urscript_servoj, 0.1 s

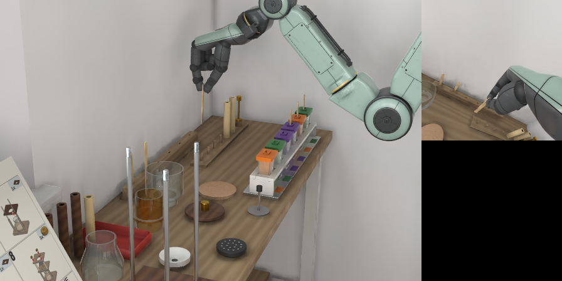R joints -51 18 120 -3 -90 6, 438 461 223, 9 15 -98, 70 69 17, 0, tips 19 50 148, 22 65 150, 8 54 76, -14 52 68. Torso joints 653. Base. Camera -1054 955 681, 88 -30 -35, -32 -95 1
servoj([-0.8915, 0.3105, 2.0858, -0.0485, -1.5761, 0.1086])
rq_move(255)
set_thumb([0.019, 0.050, 0.148])
set_index([0.022, 0.065, 0.150])
set_middle([0.008, 0.054, 0.076])
set_ring([-0.014, 0.052, 0.068])
set_torso([0.653])
set_base([0.000, 0.000, 0.0000])

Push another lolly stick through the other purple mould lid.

servoj([-0.8486, 0.2566, 2.1724, -0.0184, -1.6159, 0.0781])
set_thumb([0.020, 0.062, 0.144])
set_index([0.024, 0.053, 0.145])
set_ring([-0.014, 0.051, 0.068])
set_base([0.000, 0.000, -0.0003])
